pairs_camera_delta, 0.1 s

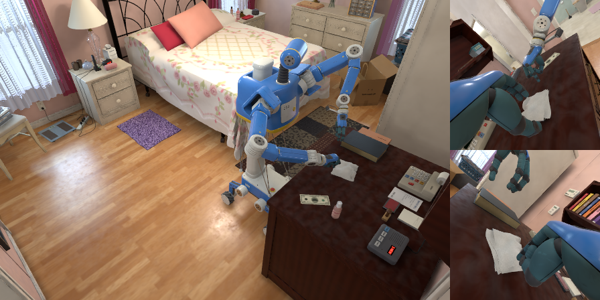R 633 97 1731, 44 60 67, 86 -50 -11, 0, tips 21 44 80, 18 48 125, 6 44 75. L 692 -80 1818, -1 90 43, 12 -43 89, 57, tips 15 -11 124, 21 -81 125, 4 -85 125. Base. Camera 2121, -2 -75 -66

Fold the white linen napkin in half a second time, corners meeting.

R: position x=+16 y=+10 z=+21 rotation rx=-0.1 ry=+0.0 rz=+0.0 thumb thumb_x=+0 thumb_y=+0 thumb_z=+0 index index_x=+0 index_y=+0 index_z=+0 middle middle_x=+0 middle_y=+0 middle_z=+0 | L: position x=+14 y=+23 z=-14 rotation rx=+2.9 ry=-7.8 rz=-4.1 grip=-8 thumb thumb_x=+0 thumb_y=-4 thumb_z=+0 index index_x=+0 index_y=+5 index_z=+0 middle middle_x=+0 middle_y=+5 middle_z=+0 | base forward=+0 left=+0 turn_left=+0.0
